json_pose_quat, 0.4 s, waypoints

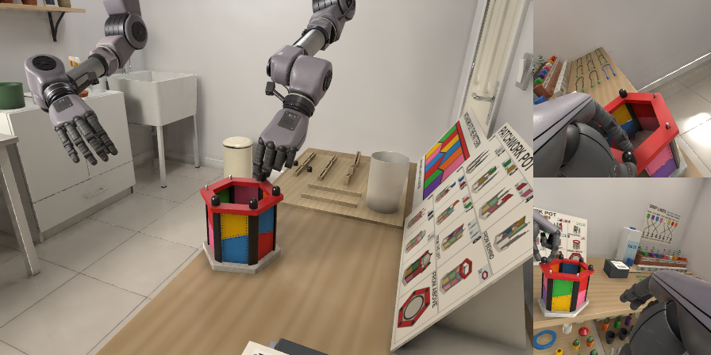R 349 12 182, -16 43 -89, 63 73 24, 96, tips 15 -12 123, 26 105 124, 5 106 125, -16 106 122, -40 102 103. L 256 338 154, 1 -21 -98, -100 0 -1, 3, tips 15 -34 124, 22 -59 125, 5 -45 64, -12 -42 57, -28 -40 52. Base. Camera 865 594 426, -85 -35 -39, -39 92 2
{"right": {"position": [0.349, 0.012, 0.182], "rotation": [0.153, -0.315, -0.918, -0.184], "gripper": 0.096, "thumb": [0.015, -0.012, 0.123], "index": [0.026, 0.105, 0.124], "middle": [0.005, 0.106, 0.125], "ring": [-0.016, 0.106, 0.122], "little": [-0.040, 0.102, 0.103]}, "left": {"position": [0.256, 0.338, 0.154], "rotation": [0.071, 0.703, -0.704, 0.080], "gripper": 0.003, "thumb": [0.015, -0.034, 0.124], "index": [0.022, -0.059, 0.125], "middle": [0.005, -0.045, 0.064], "ring": [-0.012, -0.042, 0.057], "little": [-0.028, -0.040, 0.052]}, "base": [0.000, 0.000, 0.000]}

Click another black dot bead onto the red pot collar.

{"right": {"position": [0.350, 0.012, 0.183], "rotation": [0.153, -0.315, -0.919, -0.182]}, "left": {"position": [0.256, 0.338, 0.151], "gripper": 0.000, "thumb": [0.016, -0.040, 0.123], "index": [0.021, -0.053, 0.123], "ring": [-0.011, -0.041, 0.058], "little": [-0.027, -0.040, 0.052]}}
